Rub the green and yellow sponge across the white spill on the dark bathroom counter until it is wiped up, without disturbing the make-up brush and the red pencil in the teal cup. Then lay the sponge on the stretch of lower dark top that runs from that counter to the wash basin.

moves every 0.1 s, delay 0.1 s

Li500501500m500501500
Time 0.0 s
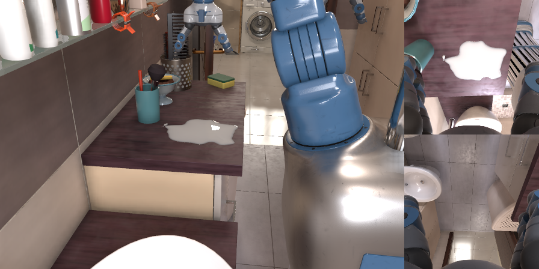C526 R593535507500600500401500514114t500428616i515570617m485570617e636468443 L498554503500600500599500489115t500572616i515429617m485429617e520464437

L503501504501498500500t500498501i500501501m500501501
L507504512503495501500t500495503i500504502m500504502
L512507521505492502500t500496500i500505500m500505500
L516509528506490503500t500494502i500504501m500504501
R500499499 L520511534507488504500t500490504i500508503m500508503
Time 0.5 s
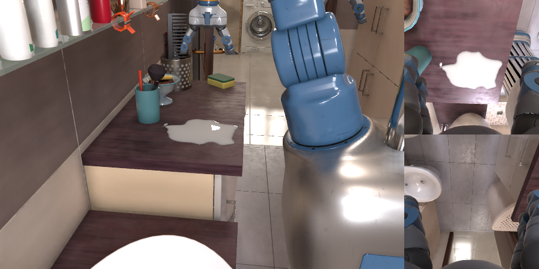C526 R593535507500600500401500514114t500428616i515570617m485570617e636468443 L502557510498600505600502498112t500568617i515434619m485434619e522465440

L522512538508486504500t500500499i500501499m500501499
L522513540509485504500t500495498i500506499m500506499
L520515540510485504500t500496497i500506498m500506498
L518516541510485504500t500494497i500507498m500507498
L515517543509485504500t500499500i500501500m500501500
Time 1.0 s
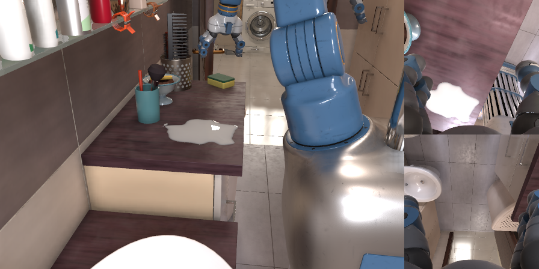C526 R593535507500600500401500514114t500428616i515570617m485570617e636468443 L513564532487597518596508526097t500561617i515441618m485441618e534470455

L512520545509486504500t500488501i500509501m500509501
L509522547509486504500t500498499i500501499m500501499
L507522547509486503500t500492500i500507500m500507500
L504523545508487503500t500503499i500498499m500498499
L502521540507489503500t500503499i500498499m500498499
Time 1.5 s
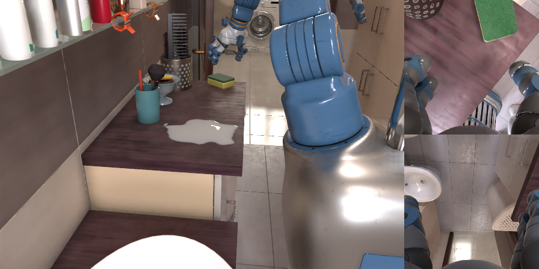C526 R593535507500600500401500514114t500428616i515570617m485570617e636468443 L519576557474592528585508553083t500553617i515447618m485447618e549487473

L502518534507490503500
L501512525505493503500
L500508517503495502500
L499504509
L499502503501499500500
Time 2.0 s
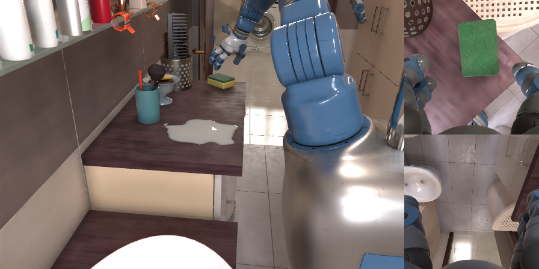C526 R593535507500600500401500514114t500428616i515570617m485570617e636468443 L520584571465588531575507565089t500557616i515445617m485445617e555506484

L499500500501500500500
hold
L500499499t500499500
L498507503500499500500
L494518510500498500500
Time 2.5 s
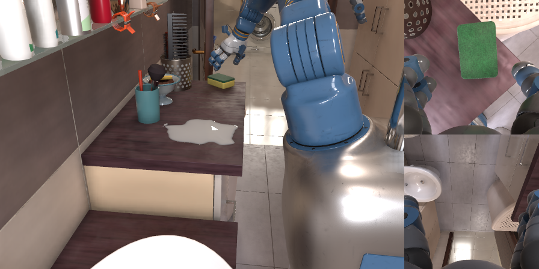C526 R593535507500600500401500514114t500428616i515570617m485570617e636468443 L520584572465588532575506566089t500557616i515445617m485445617e555508485

L492526512500498500500
L493526509
L495524506501499500500
L497522504
L498516502
